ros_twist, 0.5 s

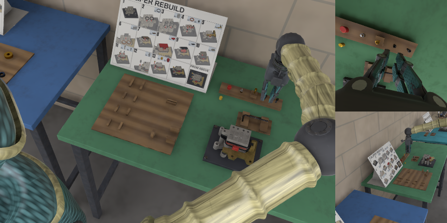R 913 -371 79, -1 0 -100, 16 -99 0, 20. Base. Camera -6 -359 971, 57 24 -78, 47 -88 7

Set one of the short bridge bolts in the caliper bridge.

twist: {linear: {x: 0.003, y: 0.000, z: -0.002}, angular: {x: 0.00, y: 0.02, z: -0.02}}
gripper: {position: 0.020}
cmd_vel: {linear: {x: 0.000, y: 0.000}, angular: {z: 0.000}}
